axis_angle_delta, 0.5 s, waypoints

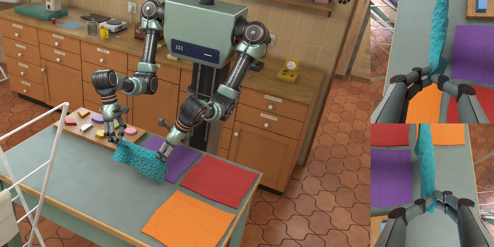R 551 -96 994, 12 35 -93, 99 -5 11, 1, tips 0 -8 142, 12 9 145, -12 12 145. L 552 101 993, 13 -36 -92, -99 -5 -12, 0, tips 0 6 142, 12 -9 145, -12 -6 144. Base. Camera 1540 600 1811, -79 -34 -52, -44 89 9

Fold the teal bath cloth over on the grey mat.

right position: -2.4 0.0 -3.7; rotation: 0.91 -0.38 -0.14 3.9; gripper: 0.0; thumb: 0.0 2.2 -1.3; index: 0.0 -1.9 -1.0; middle: 0.0 -2.0 -0.9
left position: -2.4 -0.1 -3.3; rotation: -0.93 -0.34 0.11 4.2; thumb: 0.0 -2.0 -1.2; index: 0.0 2.0 -1.0; middle: 0.0 1.6 -0.8
base: 0.0 0.0 0.0
